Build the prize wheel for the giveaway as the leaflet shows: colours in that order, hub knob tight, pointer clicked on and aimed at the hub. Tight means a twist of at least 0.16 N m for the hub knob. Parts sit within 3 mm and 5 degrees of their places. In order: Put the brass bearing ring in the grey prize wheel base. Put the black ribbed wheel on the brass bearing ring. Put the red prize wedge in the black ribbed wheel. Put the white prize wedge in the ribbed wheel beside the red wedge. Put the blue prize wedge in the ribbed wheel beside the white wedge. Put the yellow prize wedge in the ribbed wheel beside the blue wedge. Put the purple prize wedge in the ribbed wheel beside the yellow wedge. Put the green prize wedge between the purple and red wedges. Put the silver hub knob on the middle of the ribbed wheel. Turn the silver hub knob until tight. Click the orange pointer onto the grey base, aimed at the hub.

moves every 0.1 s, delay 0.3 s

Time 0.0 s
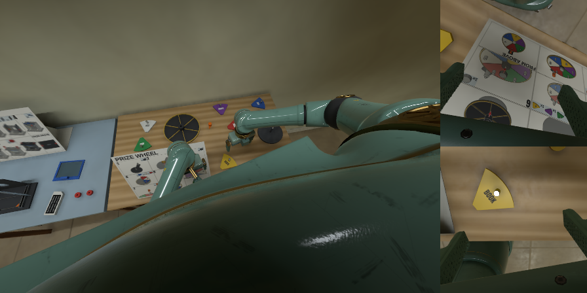C564 R524673330500600500591500540110e586583312 L469667294501600500408501460110e448612224

hold
L499500499
L493502497499501500500
L483505494498503500500
L471508491498505499500
L460509488497507499500e468500491
L448509484496509499500e459498489
L438507482496510499500e453495487
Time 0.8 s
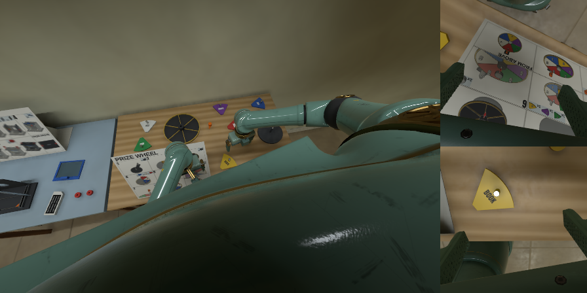C564 R524673330500600500592500540110e585583312 L462669292501600498407500464110e443612222

L430502480497511498500e448491484
L424495479497512498500e444486482
L419486478498513498500e443480481
L417477478499513498500e442473480
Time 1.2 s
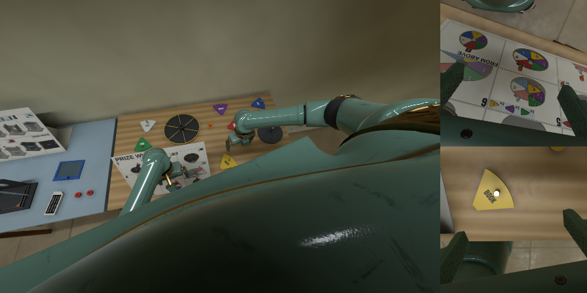C564 R524673330500600500592500540110e586583312 L441672286502600493403500476110e424610217

L418468479500514498500e443466479
L422461481501515498500e447461480
L427453482502515499500e452457480
L435447483503514500500e457454480
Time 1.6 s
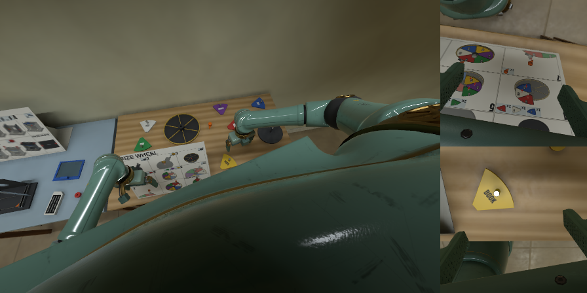C564 R524673330500600500592500540110e586583312 L407665277504600491400503495110e400599208

L444445485503514500500e463452481
L453445487503514500500e470453484
L462447489503513501500e477456486
L471453491503512501500e483461488
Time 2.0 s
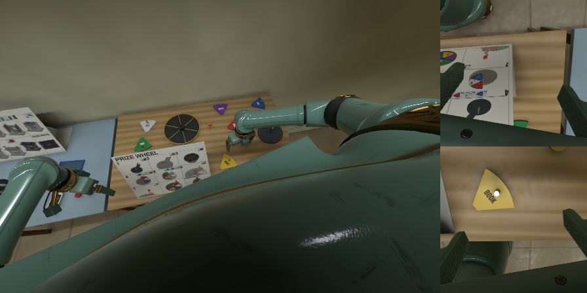C564 R524673330500600500591500540110e586583312 L377644269503600494401504517110e381580199

L478460493502510501500e488467490
L485468495501507500500e491474493
L490478496501505500500
L495488498
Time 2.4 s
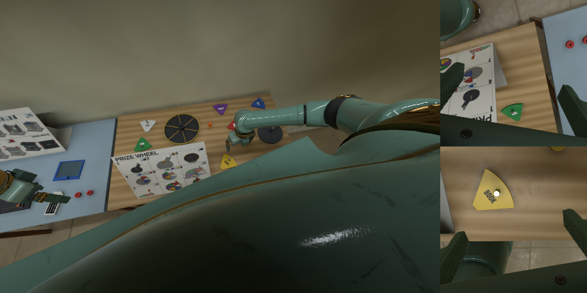C564 R524673330500600500592500540110e586583312 L362623265501600498407502535110e373563194

L499496499500501500500
hold
hold
hold
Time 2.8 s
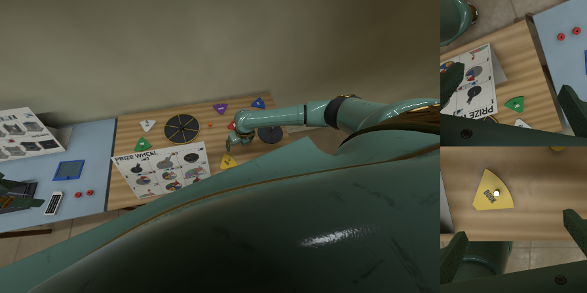C564 R524672330500600500591500540110e586583312 L358615264501600500409501541110e372557192

R500499500
R498498503502498501500
R496497509504496503500
R494495515507493505500
R491492520510489507500e505493503
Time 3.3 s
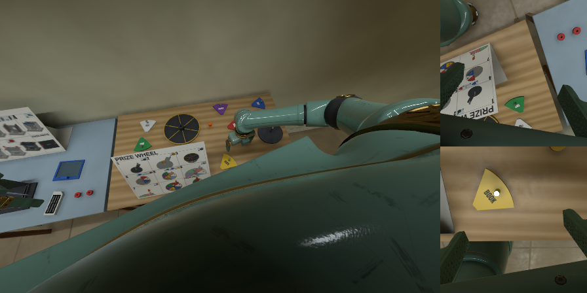C564 R524672331500600501591500541110e586583312 L358615264501600499409501541110e372557192

R487488525513486508500e506490504
R485484529516483509500e507490504
R481478531518479511500e509489503
R478472531521475512500e510488503
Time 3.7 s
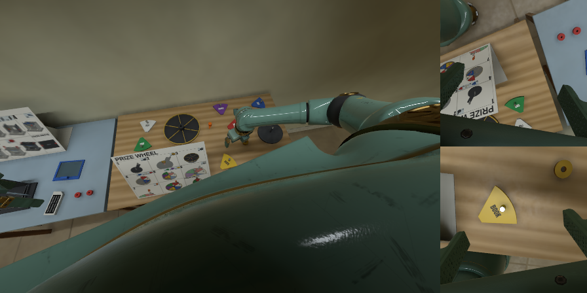C564 R520669339490598514584501555110e587581313 L358615264501600499409501541110e372558192

R475465530525471511500e511486503
R472459525528467511500e512486503
R470453519530464511500e513484503
R469448510532460510500
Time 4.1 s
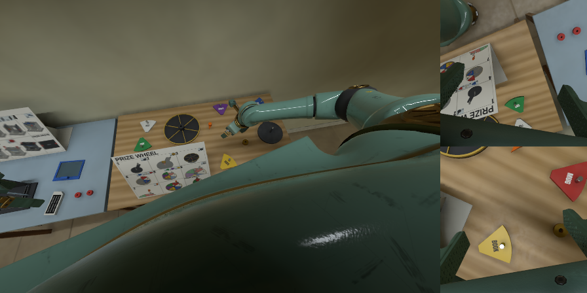C564 R511658352466588534560492580110e591576315 L358615264501600499409501541110e372558192

R470445499535457509500
R474444488536456508500
R479446477537456507500
R486452469536457506500
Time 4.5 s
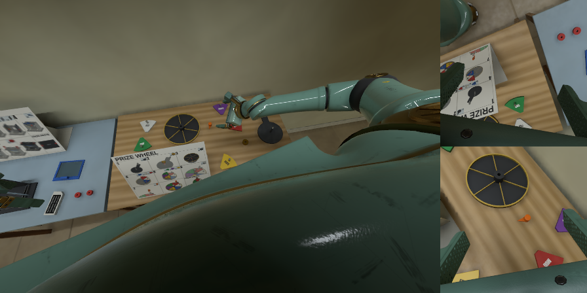C564 R499637357433562540512456589110e597569316 L358615264501600499409501541110e372558192

R494459464534457505500
R502468460531457502500e512483498
R512478458529458499500
R522490457528459496500
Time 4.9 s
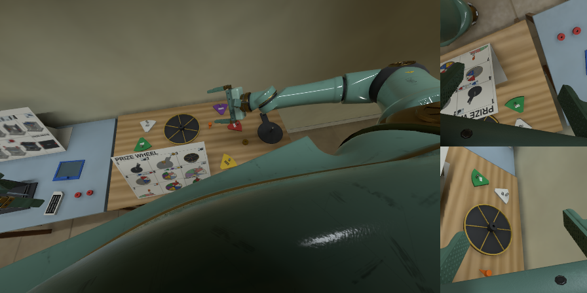C564 R493617345410541516471417548110e602560316 L358615264501600499409501541110e372558192

R530498462526461493500e511485495
R536506471523464490500e511487494
R541512483521469486500e508487496
R544514496519474483500e507489496
